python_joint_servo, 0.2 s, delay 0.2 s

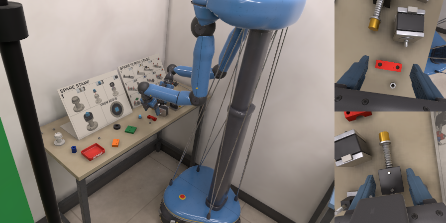R joints -24 6 83 24 -80 -72, 433 37 905, -2 43 -90, 100 6 0, 62. L joints 17 -10 102 25 -96 81, 369 207 916, 6 -43 -90, -99 -12 0, 80. Torso joints 845. Base. Camera -539 1254 1782, 51 -68 -53, -77 -64 8
right.servo_j([-0.411, 0.102, 1.440, 0.427, -1.392, -1.262])
right.gripper.move(0.062)
left.servo_j([0.304, -0.181, 1.779, 0.443, -1.670, 1.420])
left.gripper.move(0.080)
torso.move(0.845)
base.move(0.000, 0.000, 0.000)

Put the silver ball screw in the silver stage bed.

right.servo_j([-0.411, 0.108, 1.389, 0.430, -1.349, -1.280])
